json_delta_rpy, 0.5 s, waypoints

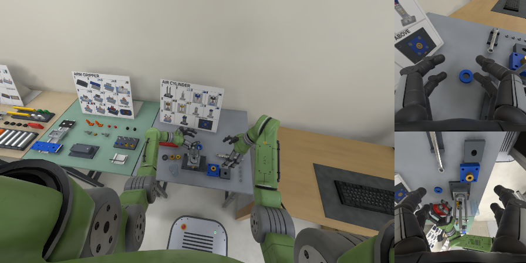R 457 -91 179, 0 41 -91, -100 0 0, 119, tips 18 -68 146, 18 68 147, -18 68 147, -18 -68 147. L 578 93 81, 34 -82 -46, -93 -38 0, 53, tips 18 35 147, 18 -35 146, -18 -34 146, -18 34 147. Base. Camera 106 11 824, 58 8 -81, 14 -99 0

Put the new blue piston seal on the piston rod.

{"right": {"position": {"x": 0.0, "y": -0.2, "z": 0.0}, "thumb": {"thumb_x": -0.1, "thumb_y": 0.0, "thumb_z": 0.0}, "index": {"index_x": 0.0, "index_y": -0.4, "index_z": 0.0}, "middle": {"middle_x": 0.0, "middle_y": -0.5, "middle_z": 0.8}, "ring": {"ring_x": 0.0, "ring_y": 0.7, "ring_z": 0.5}}, "left": {"position": {"x": -7.7, "y": -31.7, "z": -35.5}, "rotation": {"roll": -3.1, "pitch": -1.4, "yaw": -4.1}, "thumb": {"thumb_x": 0.0, "thumb_y": -0.4, "thumb_z": 0.2}, "index": {"index_x": 0.0, "index_y": 0.1, "index_z": 0.1}, "middle": {"middle_x": 0.0, "middle_y": -0.7, "middle_z": 0.1}, "ring": {"ring_x": 0.0, "ring_y": 0.7, "ring_z": 0.1}}, "base": {"forward": 0.0, "left": 0.1, "turn_left": 0.0}}
